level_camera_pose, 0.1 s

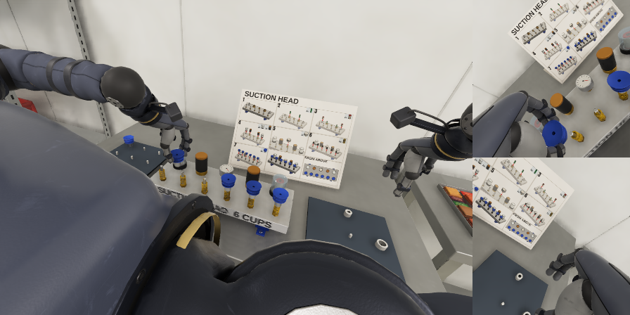R 384 282 371, 0 100 0, 33 0 95, 52, tips 15 13 124, 24 80 126, 6 80 126, -10 40 66, -21 39 60. L -133 323 481, 0 100 0, -48 0 -87, 29, tips 15 -23 124, 24 -67 126, 6 -67 125, -10 -43 56, -22 -42 51. Base. Camera 489, 5 55 83, 100 -8 0
R596570343500600500533500595052t500500500i500500500m500500500r500500500l500500500 L467581370500600500452500413029t500500500i500500500m500500500r500500500l500500500 B500500500

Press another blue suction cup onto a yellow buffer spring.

R596571343500600500533500595052l500500499 L479581367500600500451500413014t502479494i498513496m500508497l501501501
